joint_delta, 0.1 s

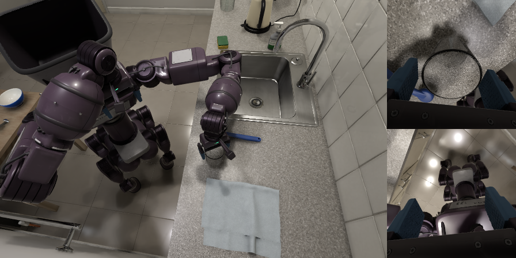R joints 140 36 -47 103 -57 115 -68, 456 52 1264, 0 0 -100, 0 -100 0, 94. L joints 98 83 -55 115 94 -91 42, 656 265 1000, 10 -3 -100, -25 -97 0, 94. Torso joints 114. Camera 937 12 1749, -46 28 -84, 59 81 -6

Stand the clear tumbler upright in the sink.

L498493497492494502497500
